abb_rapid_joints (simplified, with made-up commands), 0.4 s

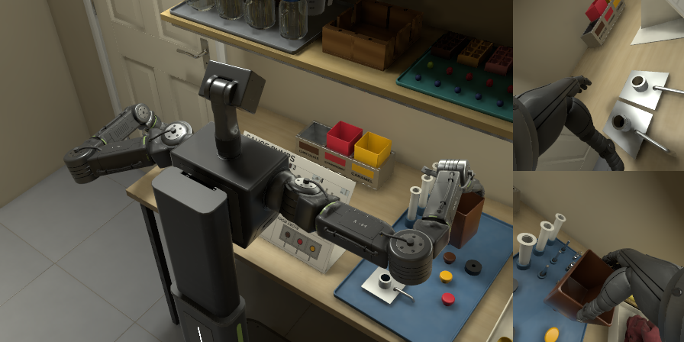R joints 70 102 -66 113 80 -58 25, 430 -488 245, 1 -1 -100, 99 -16 1, 81, tips 13 -11 103, 18 93 102, 4 92 105, -10 92 102, -24 85 87. L joints 108 134 -114 120 100 -60 -47, 253 471 114, 1 0 -100, -87 49 -1, 81, tips 12 31 88, 18 -111 90, 3 -110 91, -11 -111 88, -26 -105 69. Torso joints 772. Base. Camera -767 -805 1391, 56 50 -66, 62 -78 -6
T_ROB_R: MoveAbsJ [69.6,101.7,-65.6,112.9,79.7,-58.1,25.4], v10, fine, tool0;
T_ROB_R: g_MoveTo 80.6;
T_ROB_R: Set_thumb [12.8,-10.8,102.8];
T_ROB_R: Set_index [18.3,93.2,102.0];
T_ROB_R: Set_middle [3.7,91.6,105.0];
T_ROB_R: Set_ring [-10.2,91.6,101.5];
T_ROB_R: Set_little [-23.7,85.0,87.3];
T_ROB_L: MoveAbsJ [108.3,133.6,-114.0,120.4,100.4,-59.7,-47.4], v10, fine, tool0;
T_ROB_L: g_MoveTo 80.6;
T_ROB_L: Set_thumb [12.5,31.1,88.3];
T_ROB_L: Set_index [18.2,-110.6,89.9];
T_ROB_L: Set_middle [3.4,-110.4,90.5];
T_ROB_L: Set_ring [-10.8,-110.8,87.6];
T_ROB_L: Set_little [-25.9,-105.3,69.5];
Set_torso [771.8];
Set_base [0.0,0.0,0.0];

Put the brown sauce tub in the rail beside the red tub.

T_ROB_R: MoveAbsJ [71.7,102.9,-66.4,127.8,77.0,-60.2,33.7], v200, fine, tool0;
T_ROB_R: g_MoveTo 75.8;
T_ROB_R: Set_thumb [8.8,6.2,104.8];
T_ROB_R: Set_index [18.2,78.7,106.1];
T_ROB_R: Set_middle [4.2,77.8,106.6];
T_ROB_R: Set_ring [-9.7,84.0,103.4];
T_ROB_R: Set_little [-23.8,84.6,87.5];
T_ROB_L: MoveAbsJ [108.4,133.6,-114.1,120.4,100.4,-59.6,-47.5], v10, fine, tool0;
T_ROB_L: Set_thumb [12.8,31.0,88.2];
T_ROB_L: Set_middle [3.5,-110.8,90.3];
T_ROB_L: Set_ring [-10.8,-110.6,87.8];
T_ROB_L: Set_little [-25.9,-105.1,70.6];
Set_base [-0.1,0.0,0.0];
